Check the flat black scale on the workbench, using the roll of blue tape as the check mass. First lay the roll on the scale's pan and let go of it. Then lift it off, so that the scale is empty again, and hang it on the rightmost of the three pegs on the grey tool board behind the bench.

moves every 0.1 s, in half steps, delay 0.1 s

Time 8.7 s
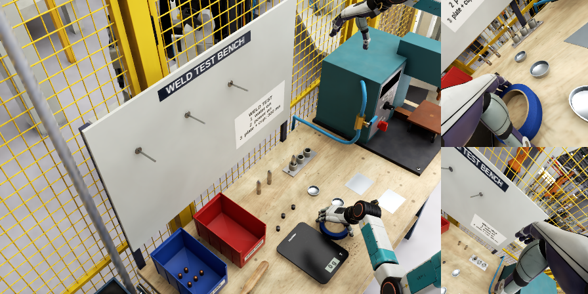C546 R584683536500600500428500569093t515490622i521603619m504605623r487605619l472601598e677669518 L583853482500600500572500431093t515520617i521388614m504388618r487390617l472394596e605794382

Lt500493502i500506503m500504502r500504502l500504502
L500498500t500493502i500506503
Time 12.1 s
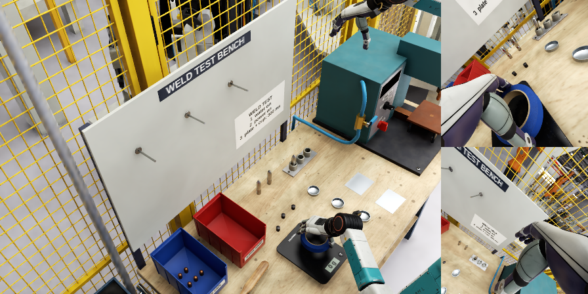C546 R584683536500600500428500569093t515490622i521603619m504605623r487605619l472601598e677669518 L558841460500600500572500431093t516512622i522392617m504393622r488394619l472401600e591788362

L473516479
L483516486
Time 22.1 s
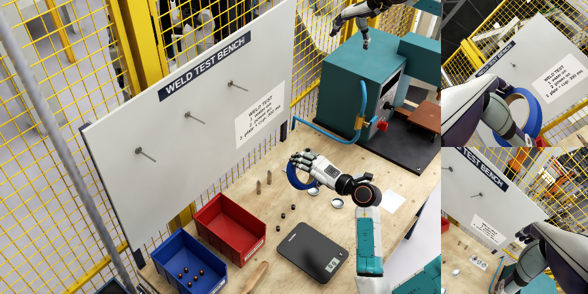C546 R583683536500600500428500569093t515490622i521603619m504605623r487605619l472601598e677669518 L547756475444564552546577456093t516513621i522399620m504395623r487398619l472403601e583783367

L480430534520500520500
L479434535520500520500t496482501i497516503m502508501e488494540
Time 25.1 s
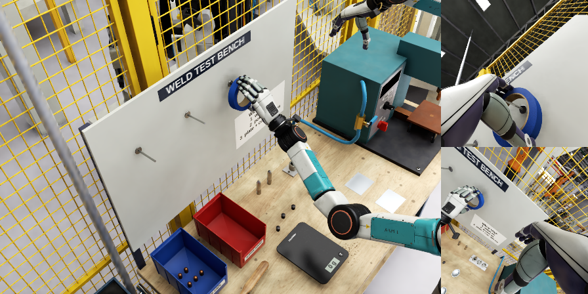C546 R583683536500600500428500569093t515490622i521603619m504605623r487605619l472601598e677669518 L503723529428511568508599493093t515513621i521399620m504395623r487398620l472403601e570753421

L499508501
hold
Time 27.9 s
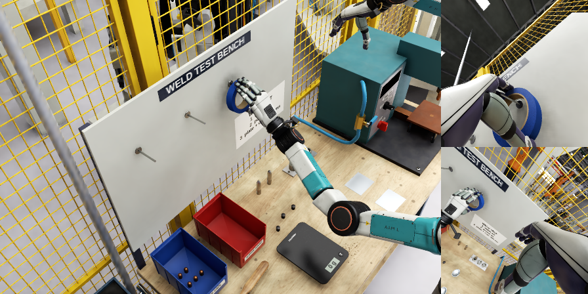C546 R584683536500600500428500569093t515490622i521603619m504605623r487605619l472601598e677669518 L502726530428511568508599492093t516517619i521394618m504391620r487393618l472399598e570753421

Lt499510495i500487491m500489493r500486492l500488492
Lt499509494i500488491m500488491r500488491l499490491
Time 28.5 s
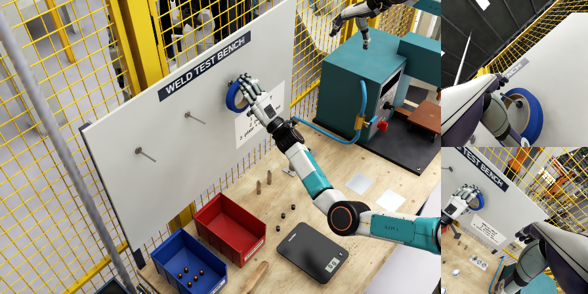C546 R584683536500600500428500569093t515490622i521603619m504605623r487605619l472601598e677669518 L502726530428511568508599492093t515536606i522371600m504369604r488370602l469379580e570753421

Ll499497495
hold
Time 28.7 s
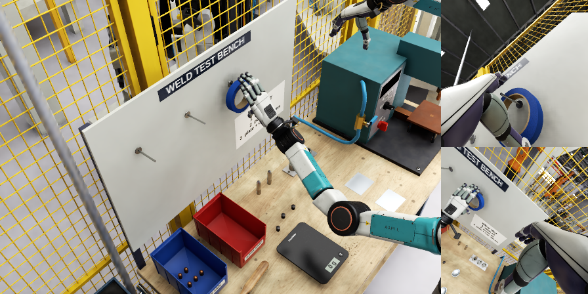C546 R584683536500600500428500569093t515490622i521603619m504605623r487605619l472601598e677669518 L502726530428511568508599492093t515537605i522369600m504368603r488368600l469377578e570753421

Ll500499499
Ll500501501
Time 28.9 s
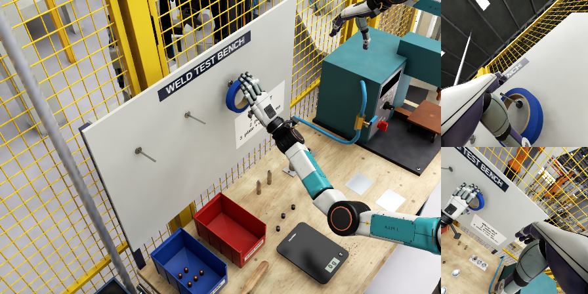C546 R584683536500600500428500569093t515490622i521603619m504605623r487605619l472601598e677669518 L502726530428511568508599492093t515537605i522369599m504368603r488368599l468377577e570753421

Ll500500501
Ll500499499
Ll500499499
L509498494
L518496485
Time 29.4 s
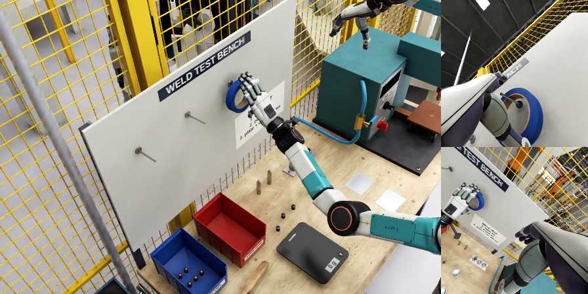C546 R584683536500600500428500569093t515490622i521603619m504605623r487605619l472601598e677669518 L503726530428511568508599492093t515537605i522369599m504368603r488368599l468376576e571754420

L530494470
L541492459
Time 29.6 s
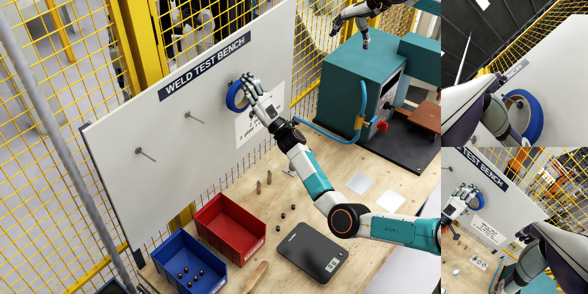C546 R583683536500600500428500569093t515490622i521603619m504605623r487605619l472601598e677669518 L505725528428511568508599492093t515537605i522369599m504368603r488368599l468376577e572758417

L553494448e517558449
L560496441
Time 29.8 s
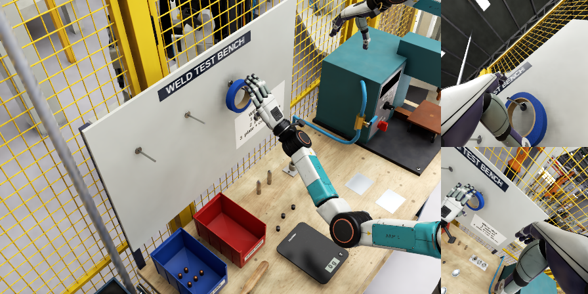C546 R583683536500600500428500569093t515490622i521603619m504605623r487605619l472601598e677669518 L510725523428511568508599492093t515537605i522369599m504368603r488368599l468376577e574765412

L561500437
L560504435
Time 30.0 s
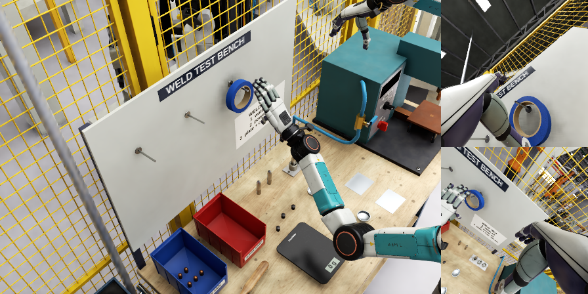C546 R584683536500600500428500569093t515490622i521603619m504605623r487605619l472601598e677669518 L518725514428511568508599492093t515537605i522369599m504368603r488368599l468376577e576771406

L553508439e514540441
L544510445
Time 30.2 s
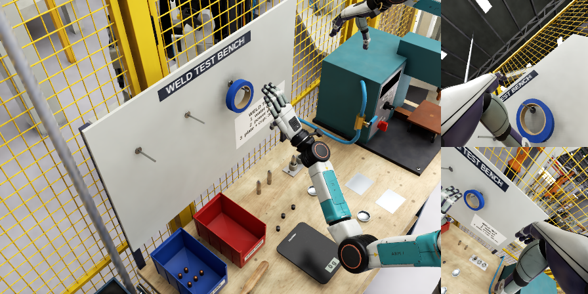C546 R584683536500600500428500569093t515490622i521603619m504605623r487605619l472601598e677669518 L524725508428511568508599492093t515537605i522369599m504368603r488368599l468376577e578776399

L533510459
L521508473
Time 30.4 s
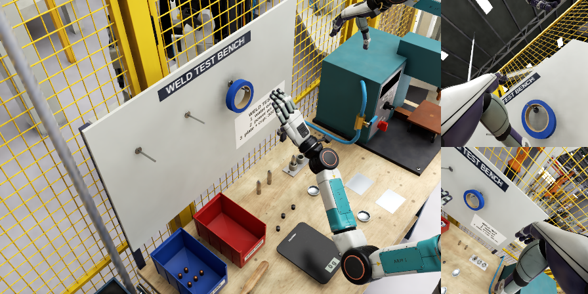C546 R584683536500600500428500569093t515490622i521603619m504605623r487605619l472601598e677669518 L527726503428511568508599492093t515537605i522369599m504368603r488368599l468376577e580779394

L511504486
hold
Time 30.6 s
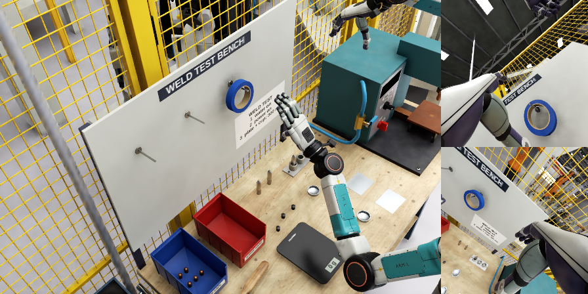C546 R584683536500600500428500569093t515490622i521603619m504605623r487605619l472601598e677669518 L529727501428511568508599492093t515537605i522369599m504368603r488368599l468376577e580780393

hold
hold
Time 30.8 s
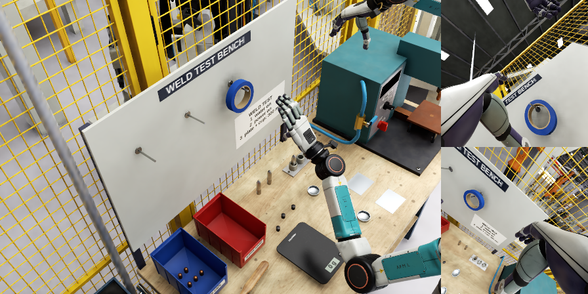C546 R584683536500600500428500569093t515490622i521603619m504605623r487605619l472601598e677669518 L529727501428511568508599492093t515537605i522369599m504368603r488368599l468376577e580780393

hold
hold
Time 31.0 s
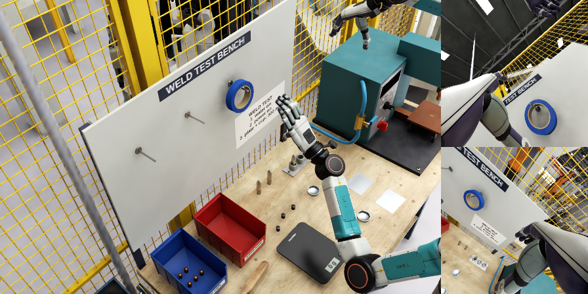C546 R583683536500600500428500569093t515490622i521603619m504605623r487605619l472601598e677669518 L529727501428511568508599492093t515537605i522369599m504368603r488368599l468376577e580780393

hold
hold
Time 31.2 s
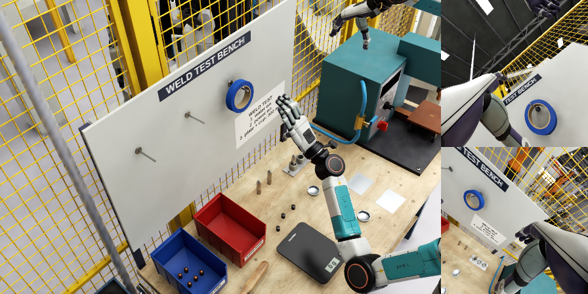C546 R584683536500600500428500569093t515490622i521603619m504605623r487605619l472601598e677669518 L529727501428511568508599492093t515537605i522369599m504368603r488368599l468376577e580780393

hold
hold
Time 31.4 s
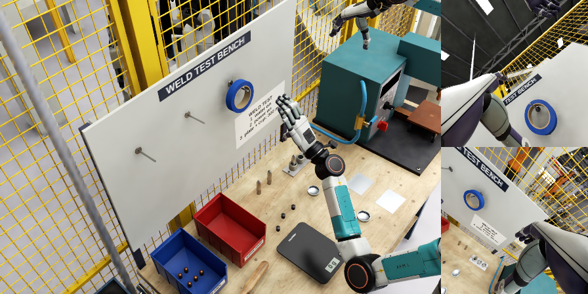C546 R584683536500600500428500569093t515490622i521603619m504605623r487605619l472601598e677669518 L529727501428511568508599492093t515537605i522369599m504368603r488368599l468376577e580780393

done
